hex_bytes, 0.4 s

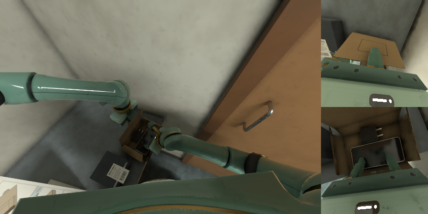R -58 606 222, -51 82 27, 47 0 88, 59. L -146 491 268, 0 100 0, 47 0 88, 0. Base. Head -5 54. Camera 1433, 0 81 59, 100 0 0

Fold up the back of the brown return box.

80080080080080080076288980C7FE800800800FFF800800800800800
